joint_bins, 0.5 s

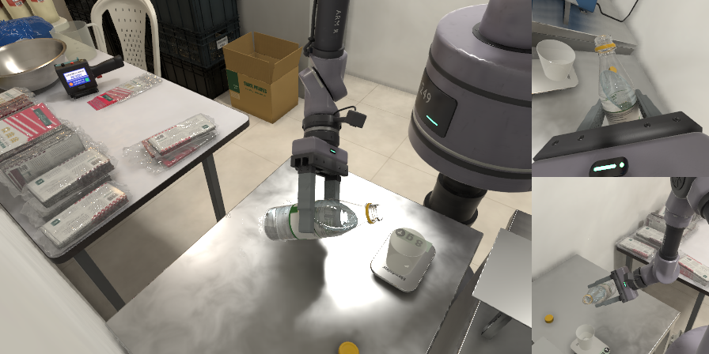R joints -6 65 112 88 64 -67, 454 253 101, 17 81 -56, 67 32 67, 60. Torso joints 305. Camera 549 601 575, -3 -71 -70, -99 10 -6

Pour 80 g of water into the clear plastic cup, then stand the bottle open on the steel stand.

113 121 157 184 106 66 121 128
